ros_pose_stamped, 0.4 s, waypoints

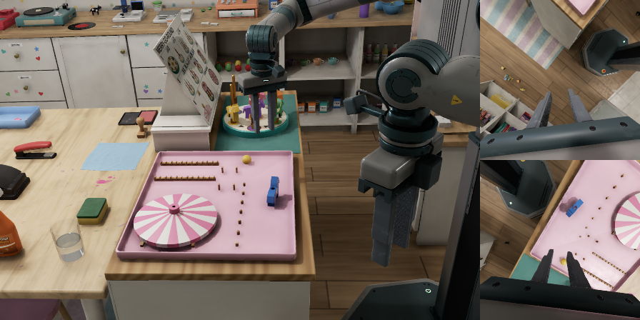R 472 -276 926, 0 -1 -100, 97 24 0, 34. L 397 473 1095, 0 0 -100, -78 -63 0, 42. Base. Camera 647 1000 1570, -7 -86 -50, -99 11 -5
right_pose: {position: {x: 0.4717, y: -0.2757, z: 0.9261}, orientation: {x: 0.618, y: 0.786, z: -0.002, w: 0.001}}
right_gripper: {position: 0.0340}
left_pose: {position: {x: 0.3966, y: 0.4729, z: 1.0947}, orientation: {x: -0.902, y: 0.431, z: 0.000, w: 0.001}}
left_gripper: {position: 0.0416}
base: {forward: 0.0000, left: 0.0000, turn_left: 0.000}

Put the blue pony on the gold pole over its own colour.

right_pose: {position: {x: 0.4708, y: -0.1468, z: 0.8841}, orientation: {x: 0.806, y: 0.591, z: 0.001, w: 0.001}}
left_pose: {position: {x: 0.3966, y: 0.4736, z: 1.0944}, orientation: {x: -0.902, y: 0.431, z: -0.001, w: 0.000}}
